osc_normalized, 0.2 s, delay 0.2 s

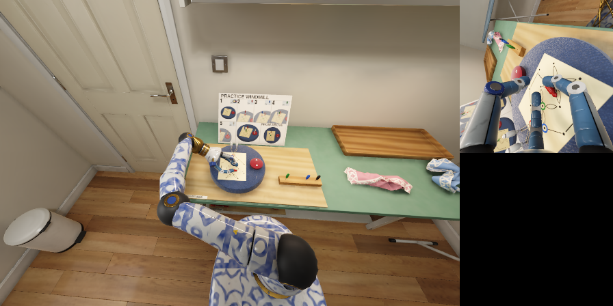R 462 134 901, -18 -83 -53, 11 52 -85, 25, tips 0 -21 147, 18 10 146, -18 10 147. Base. Head 0 50. Camera 17 151 1539, 64 0 -77, 0 -100 0

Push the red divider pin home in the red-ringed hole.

[-0.001, -0.005, -0.012, 0.000, 0.000, 0.000, 0.65, 0.000, 0.000, 0.000, 0.000, 0.000, 0.000, 0.000, 0.000, 0.000, 0.000, 0.000, 0.000, 0.000, 0.000]
